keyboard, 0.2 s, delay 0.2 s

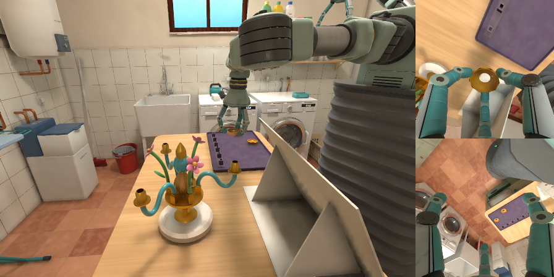R 587 -119 1034, 0 100 0, -88 0 -48, 142, tips 0 -82 147, 71 41 147, -71 41 147. L 93 253 698, -5 100 -3, 47 5 88, 49, tips 0 31 146, 29 -17 146, -28 -16 147. Base. Camera 452, -1 38 93, 100 2 0

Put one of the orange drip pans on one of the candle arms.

L> a25 r20 s34 q1 x14 thumb 0 1 0 middle 1 -1 0
